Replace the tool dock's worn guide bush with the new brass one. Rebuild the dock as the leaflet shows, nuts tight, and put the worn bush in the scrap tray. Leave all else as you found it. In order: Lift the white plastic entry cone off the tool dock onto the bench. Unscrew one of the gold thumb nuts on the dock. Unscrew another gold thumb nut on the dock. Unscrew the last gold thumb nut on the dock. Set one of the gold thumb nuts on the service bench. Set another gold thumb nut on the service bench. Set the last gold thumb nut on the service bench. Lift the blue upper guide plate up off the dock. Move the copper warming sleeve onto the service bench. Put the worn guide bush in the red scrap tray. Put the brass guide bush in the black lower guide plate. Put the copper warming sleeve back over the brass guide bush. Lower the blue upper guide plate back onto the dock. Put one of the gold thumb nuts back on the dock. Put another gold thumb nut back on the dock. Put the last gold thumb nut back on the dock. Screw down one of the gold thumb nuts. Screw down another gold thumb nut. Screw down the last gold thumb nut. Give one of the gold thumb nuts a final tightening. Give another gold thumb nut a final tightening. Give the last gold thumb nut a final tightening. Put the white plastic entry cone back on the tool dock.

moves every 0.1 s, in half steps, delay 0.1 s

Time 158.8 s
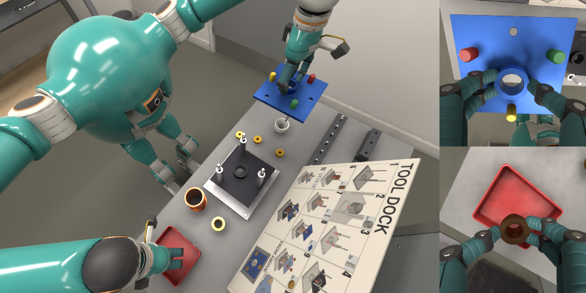C562 R457639245500600500600500504027t500478644i512523646m488522646e383569242 L537592341500600500439500420034t500526644i512475646m488475646e529559411

R505524512498500500500
R504532510
R500536504
R500534500
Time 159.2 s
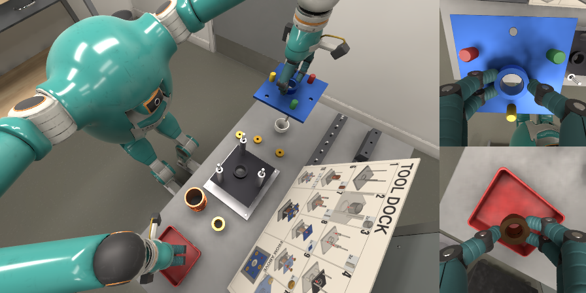C562 R458645247500600500600500504027t500478644i512523646m488522646e385571242 L537592341500600500439500420034t500526644i512475646m488475646e529559411

R500526500
R500514500t500531485i500472488
hold
hold
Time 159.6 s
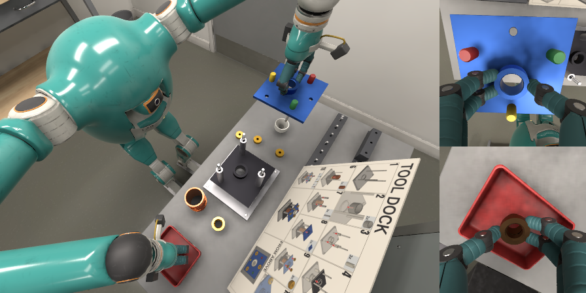C562 R458649247500600500600500504027t500478644i512523646m488522646e386572241 L537592341500600500439500420034t500526644i512475646m488475646e529559411

hold
hold
R498500500
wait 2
R498500500t500524490i500478492m500480493
Rt500508497i500492498m500493498
Rt500499500i500501500m500501500
R500498500t500498500i500502500m500502500
